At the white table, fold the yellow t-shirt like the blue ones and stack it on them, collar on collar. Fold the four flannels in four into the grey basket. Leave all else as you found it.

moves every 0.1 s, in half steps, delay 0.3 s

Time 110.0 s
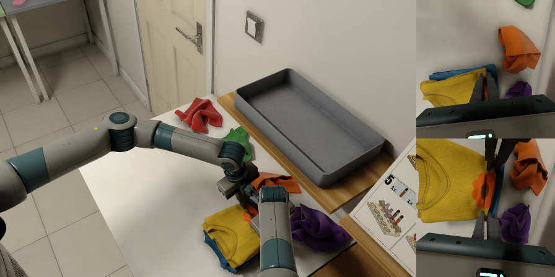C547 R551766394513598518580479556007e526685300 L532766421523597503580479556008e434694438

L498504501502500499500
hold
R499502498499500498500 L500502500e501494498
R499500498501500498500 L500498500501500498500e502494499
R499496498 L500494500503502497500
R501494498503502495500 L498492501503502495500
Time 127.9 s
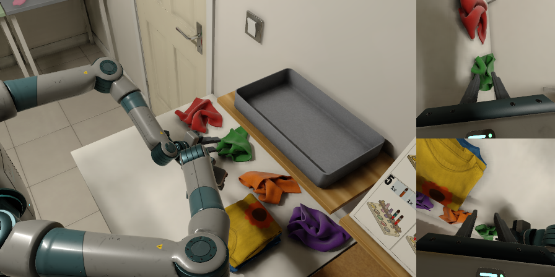C547 R505748431519591538411500546050e497668323 L510764490566547558536412531034e411693504

L526502520
L527502522
L525500524
L523498523
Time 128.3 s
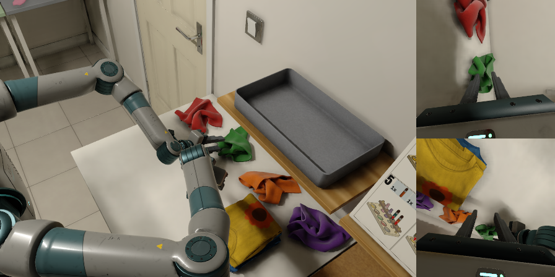C547 R505748431519591538411500546050e497668323 L514765493567547558535412531034e412693502

L520496521
L517496518
L514498515
L507498512
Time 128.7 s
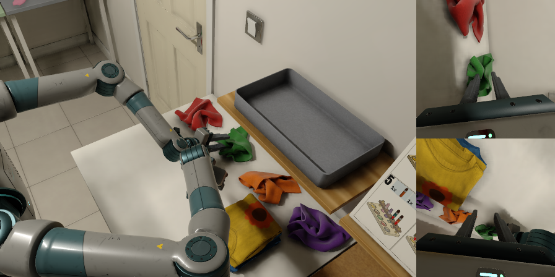C547 R505749431519591538411500546050e497668323 L519766497567547558535412531034e412694502

hold
hold
L498498501500500500466
hold
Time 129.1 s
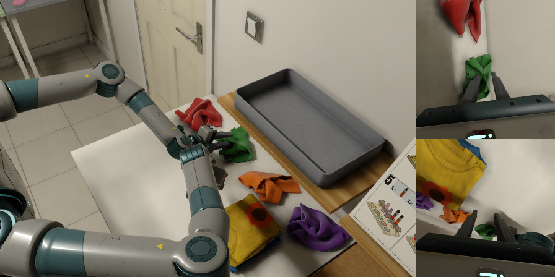C547 R505748431519591538411500546050e497668323 L521766499567547558535412531034e413694501

hold
hold
hold
hold
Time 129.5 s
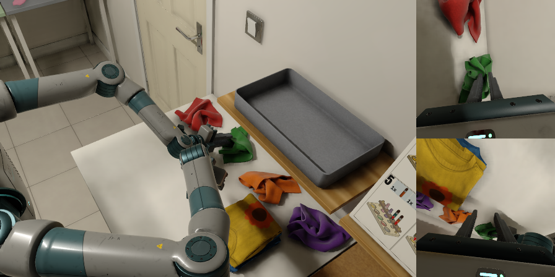C547 R505748431519591538411500546050e497668323 L521766499567547558535412531002e413694501

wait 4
R496496499499504504500 L492488500
R493494498500510508500 L487478497499500502500
R491492496499516511500 L482470496497500503500e493472514
R488492495499518513504 L479468497495500505500e492466517
R486490495500520515500 L477466498495500505500e494466516
R486492495498522517500 L476462496495500505500
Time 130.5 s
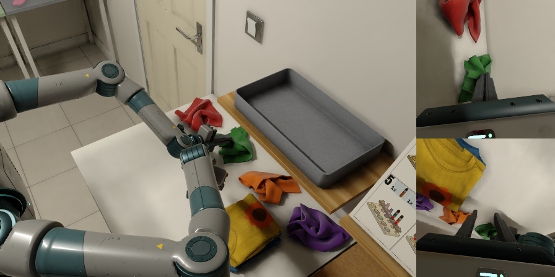C547 R505748431518591537413497549050e497667323 L520764499566548558536412531002e412692503

R486490495499524519500 L473462493495500505500
R486490493499524519500 L471458493493500506500
R484490494499526521500e501496502 L467458492494500508500
R483490492499526521500e501496502 L467456492494500508500
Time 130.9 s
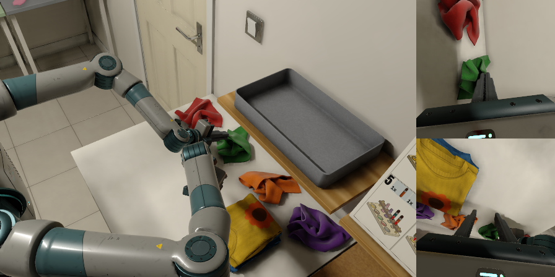C547 R503747430514593534421489560054e497667323 L516758498565551556539414534002e411686506

R483490492497528521500e501496504 L464456491494500508500
R481490493498530523500e501500502 L462458490492502508500
R480492493498532523500e501502502 L458456489492502510500
R480490493499532525505e500504500 L455456487490502511500
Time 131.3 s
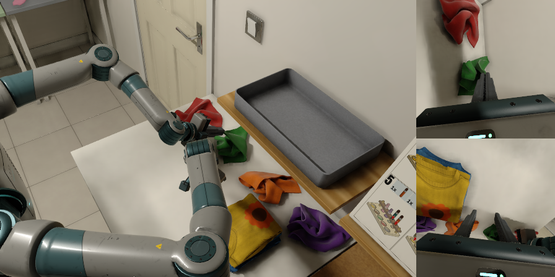C547 R501746429507594532433481571054e497666323 L511751497563556554542417537002e408680510

R480490493499532525500e500502500 L455454485490502511500
R479490491499534527500 L450456484490502511500
R477492492497536528500 L448456483490502511500
R477492492497536528500 L445456482491504513500
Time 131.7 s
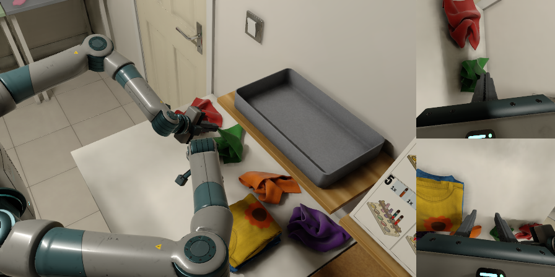C547 R498744427500595531450473582059e496666322 L504744494560562550547421540002e404673514

R476492494497536528500 L445456480491504513500
R476492494499536527500 L442456478491502513500
R473492493499536527500 L440458479489502513500e475458515
R475494492500538529500 L440458477489502513500
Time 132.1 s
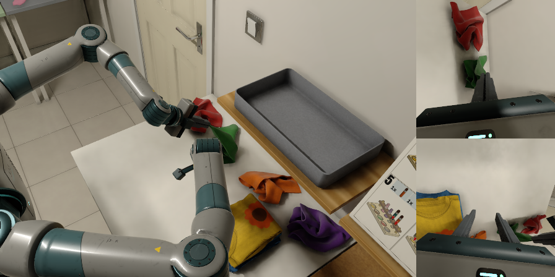C547 R495743426492595531470468590059e496667321 L497738492558567547552426542002e400666518

R475494492498538530500 L440458477489502513500
R475494492498538530500 L437458475489504513500
R474494495500536529500 L437460475489504513500
R472496495502534531500e496512478 L439458475489504513500
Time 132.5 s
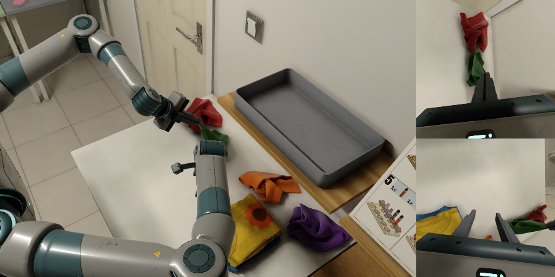C547 R491743425483593533496466594059e496668318 L488731488553574542558432546002e395659520

R470496496503532532500 L439462475489502513500
R472496495505530534500 L441462474490502515500
R470496498505530534500 L441464474488502518500
R473496499505530534500 L443464472486504518500
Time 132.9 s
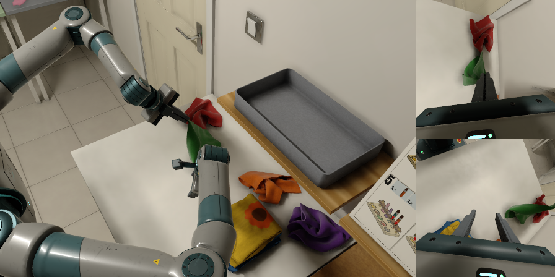C547 R487742424474589538524468592059e495670314 L477724483548580535564440548002e390653523

R471496500504528532500 L443464472487504520500e479468506
R471496500504528532500 L441466474487504520500
R471498501504528530500 L444468476489504520500
R471498501504526530500 L446470475488502518500
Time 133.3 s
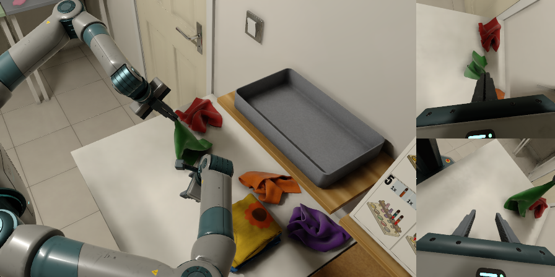C547 R482742423464581545545473585059e494674309 L467718479541587529570450551002e386649524

R473498501503526528500 L448470475488502516500
R473498501503524528500 L448472477488502516500
R473498501505524526500 L450472476488504516500
R476500502504522524500 L453476478490504515500
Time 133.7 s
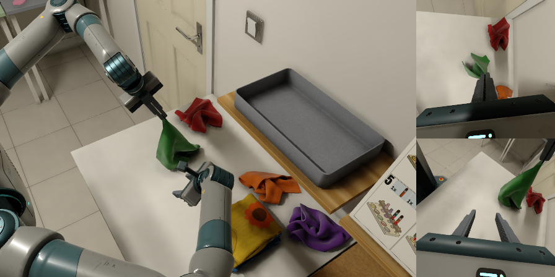C547 R478742424458574553562480576059e493678305 L459713475532592522576461553002e383644525

R478500502504522522500 L454476477490504515500
R478500502504520522500 L457478478492502515500
R480500501504518522500 L460480482491502513500
R480500501503516520500 L462480483493502512500e492488500
